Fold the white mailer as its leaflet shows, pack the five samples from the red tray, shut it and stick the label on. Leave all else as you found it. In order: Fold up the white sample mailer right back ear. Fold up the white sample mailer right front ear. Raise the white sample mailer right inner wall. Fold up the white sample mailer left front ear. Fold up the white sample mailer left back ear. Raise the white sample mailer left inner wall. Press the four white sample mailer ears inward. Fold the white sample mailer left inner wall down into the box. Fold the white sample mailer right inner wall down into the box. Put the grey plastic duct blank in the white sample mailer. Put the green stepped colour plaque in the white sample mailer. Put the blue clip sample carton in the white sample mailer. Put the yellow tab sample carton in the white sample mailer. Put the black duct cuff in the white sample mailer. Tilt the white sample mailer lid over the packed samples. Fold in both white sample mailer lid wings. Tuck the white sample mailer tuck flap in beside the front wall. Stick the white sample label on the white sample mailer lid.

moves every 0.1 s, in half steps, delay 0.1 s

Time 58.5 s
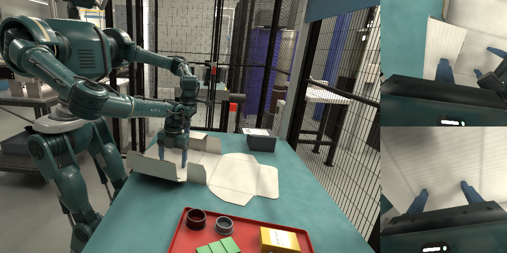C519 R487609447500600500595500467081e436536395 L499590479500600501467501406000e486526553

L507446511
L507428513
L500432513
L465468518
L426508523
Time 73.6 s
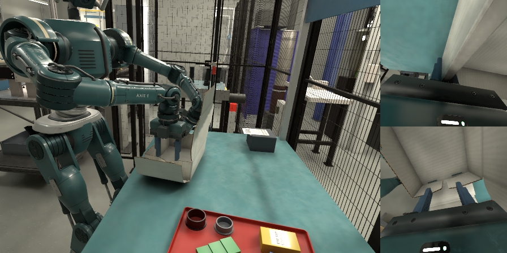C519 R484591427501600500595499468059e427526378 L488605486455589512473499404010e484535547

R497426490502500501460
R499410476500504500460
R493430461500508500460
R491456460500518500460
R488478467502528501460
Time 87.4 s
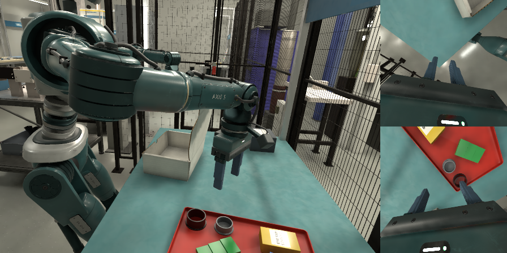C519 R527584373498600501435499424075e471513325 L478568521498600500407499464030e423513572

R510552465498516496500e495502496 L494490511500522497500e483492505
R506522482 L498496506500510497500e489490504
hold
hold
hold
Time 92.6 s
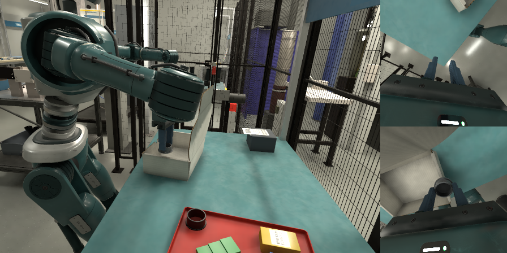C519 R482580429500600499467499406041e496521354 L477567523500600500404500474030e420512573

R488504608502492501500
R490514597500492500500
R493546566e505522568
R497578533
R500600510
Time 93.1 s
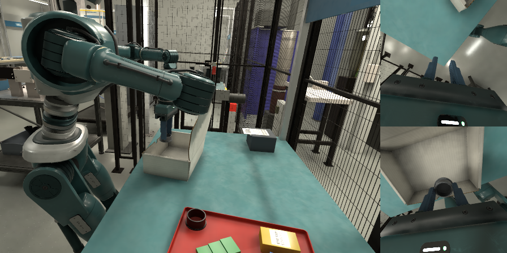C519 R480587455500600499473499404041e502528383 L477567523500600500404500474030e420512573

R500600500
R500578497
R500546497
R501520498
hold
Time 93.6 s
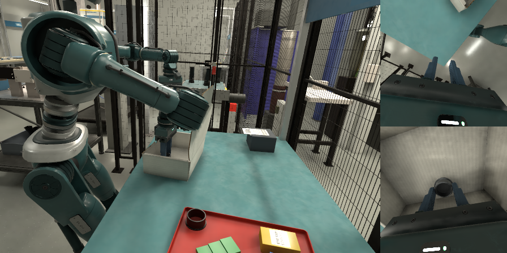C519 R480605455500600500474500404041e499536383 L477567523500600500404500474030e420512573

hold
R501502498500500500515
R501502498500500500509
hold
hold
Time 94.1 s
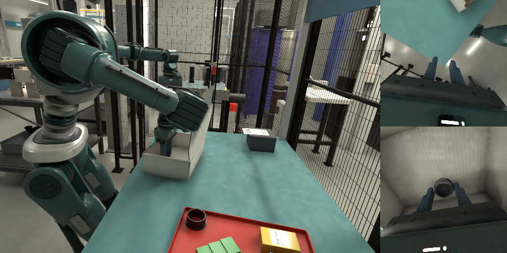C519 R480606455500600500474500403050e499537383 L477567523500600500404500474030e420512573

R500492500
R500452500e510472503
R499408502e518450499
R499384502500498500500
R501390493499496502518
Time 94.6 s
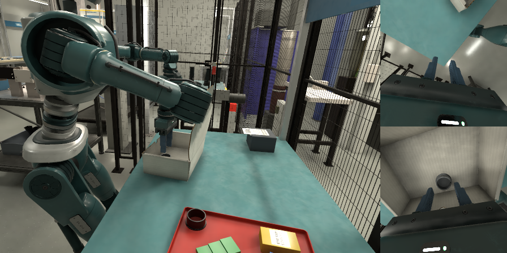C519 R480593455500600501474501404050e501531383 L477567523500600500404500474030e420512573

R503428454499490502500
R505474410500482500500
R507500385500476500500
R506502383500476500500e466476376
R507502385499476502500
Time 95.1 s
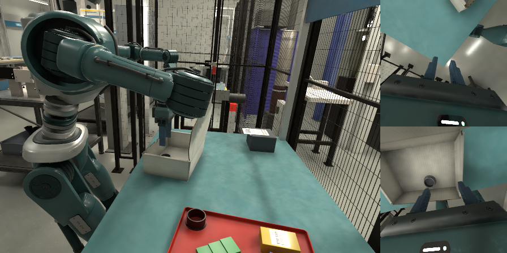C519 R481581437500600501487501401068e500523366 L477567523500600500404500474030e420512573

R510500385499476502500
R515502387500476500500
R525506392500478500500
R535508395498480499500
R546510401498482499500
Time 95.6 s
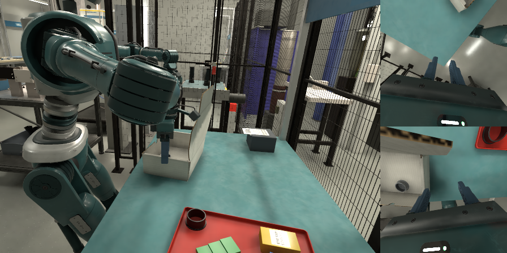C519 R486582405500600501510501400068e477515330 L477567523500600500404500474030e420512573

R557514405498482499500
R566516407499482502500
R570518412500484500500
R575518412500486500500
R577518413498486499500
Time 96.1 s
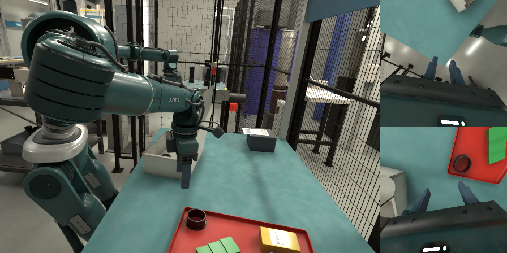C519 R502586381499600501524501403068e462511320 L477567523500600500404500474030e420512573

R577518416498486499500
R577520413498484499500
R574518413498484499500
R572518416501486498500
R566516427501488498500
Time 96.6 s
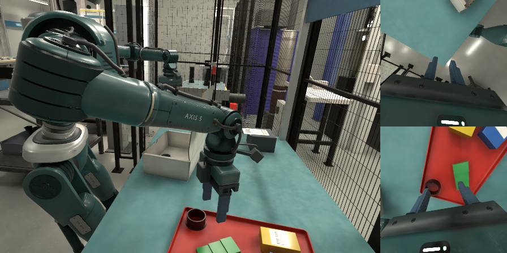C519 R521591358499600501537501407068e461511319 L477567523500600500404500474030e420512573

R544510451498492499500e515500507
R523504477e509498505
R507500495498498499500e504494501
Re500498500
hold
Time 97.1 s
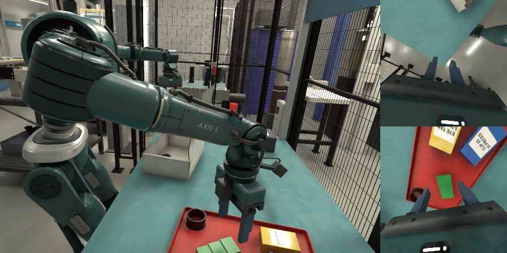C519 R527593352500600500540500409068e463511320 L477567523500600500404500474030e420512573

hold
R498522496500504500500
R496544492500506500500
R495556491500506500500
R497552495
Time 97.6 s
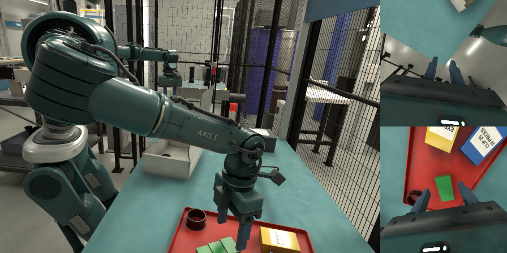C519 R527599350500600500538500408068e464512321 L477567523500600500404500474030e420512573

R498542499
R500532500
R500518500
hold
hold
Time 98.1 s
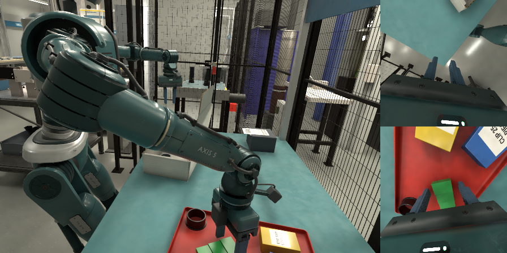C519 R526607350500600500537500407068e466515322 L477567523500600500404500474030e420512573

R500500500500502500462
hold
R500500500500500500500
hold
hold
hold
